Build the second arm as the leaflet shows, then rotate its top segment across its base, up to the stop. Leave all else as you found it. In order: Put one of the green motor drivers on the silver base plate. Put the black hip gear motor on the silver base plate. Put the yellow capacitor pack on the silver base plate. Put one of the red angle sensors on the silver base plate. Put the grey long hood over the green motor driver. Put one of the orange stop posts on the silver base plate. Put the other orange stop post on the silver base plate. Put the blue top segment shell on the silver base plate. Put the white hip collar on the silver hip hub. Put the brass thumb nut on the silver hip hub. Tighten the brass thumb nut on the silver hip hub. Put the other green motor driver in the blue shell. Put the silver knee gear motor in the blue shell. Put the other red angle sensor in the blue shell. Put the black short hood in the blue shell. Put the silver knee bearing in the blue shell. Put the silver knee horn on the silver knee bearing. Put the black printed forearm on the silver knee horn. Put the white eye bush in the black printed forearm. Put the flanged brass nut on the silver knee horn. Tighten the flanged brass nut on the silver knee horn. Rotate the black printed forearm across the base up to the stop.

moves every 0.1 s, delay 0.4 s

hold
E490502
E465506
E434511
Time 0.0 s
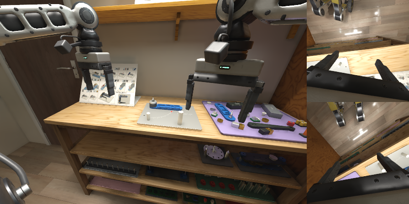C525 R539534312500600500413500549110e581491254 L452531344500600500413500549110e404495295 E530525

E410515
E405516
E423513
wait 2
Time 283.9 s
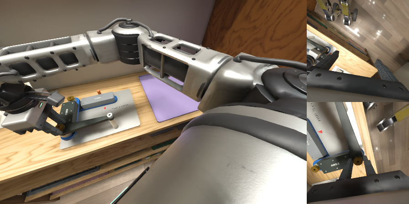C550 R423582293500600500527500404032e488527325 L400523230500600500426500433110e413482160 E458550

hold
R500500500500512500500
R500500500500533500500
R500500500500549501500
R500500500500554501500
R500500500500554500500
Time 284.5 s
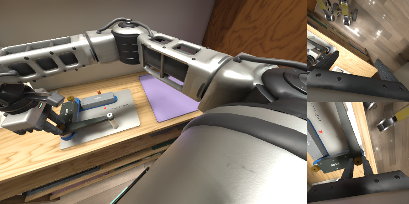C550 R423582293500600500525500403025e488527325 L400523230500600500426500433110e413482160 E458550

R500500500500554500500
R500500500500554500500
R500500500500554500500
R500500500500554500500
R500500500500554500500
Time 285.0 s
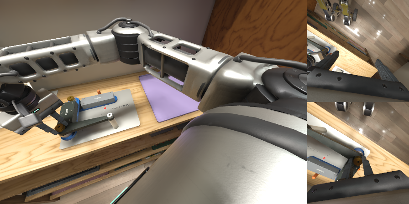C550 R423583293500600500439500420025e488527325 L400523230500600500426500433110e413482160 E458550

R500500500500555501500
R500500500500555501500
R500500500500554500500
R500500500500554500500
R500500500500554500500
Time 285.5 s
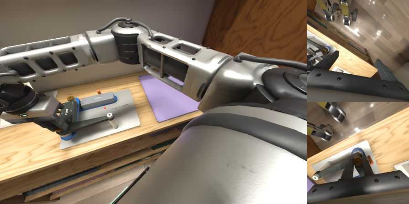C550 R423583293500600500400500508025e488527325 L400523230500600500426500433110e413482160 E458550

R500500500500554500500
R500499500500554500500
R500499500500554500500
R500499500500555500500
R500499500501555500500
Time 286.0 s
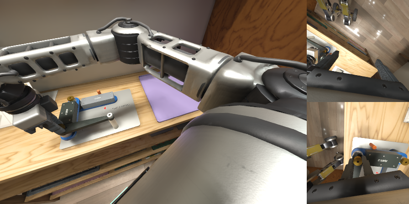C550 R423583293500600500445500583025e488527325 L400523230500600500426500433110e413482160 E458550

R500499500501554500500
R500499500500554500500
R500499500500554500500
R500499500500554500500
R500499500500554500500
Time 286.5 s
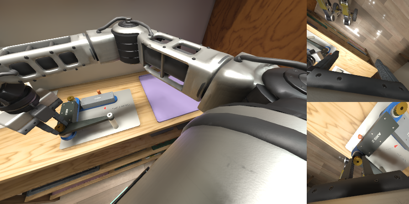C550 R423583293500600500550500587025e488527325 L400523230500600500426500433110e413482160 E458550

R500499500500555500500
R500499500500543500500
R500499500500521500500
hold
hold
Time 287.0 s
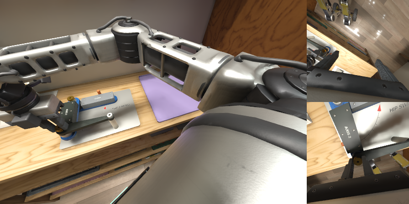C550 R423583293500600499600500505025e488526325 L400523230500600500426500433110e413482160 E458550

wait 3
R500498500
hold
hold
R500498500501500500510
R500498500501500500508
R500499500500500500500
hold
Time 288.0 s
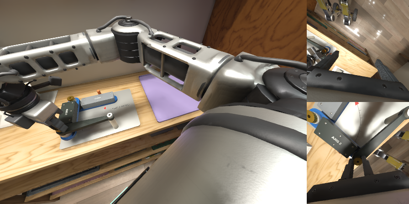C550 R423583293500600499597500476025e488526325 L400523230500600500426500433110e413482160 E458550

R500501500500488500500
R500500500500467500500
R500500500500451500500
R500500500500446500500
R500500500500446500500
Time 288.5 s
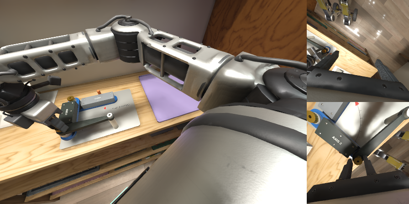C550 R423582293500600500598500482033e488526325 L400523230500600500426500433110e413482160 E458550

R500500500500446500500
R500500500500446500500
R500500500500446500500
R500500500500446500500
R500500500500446500500
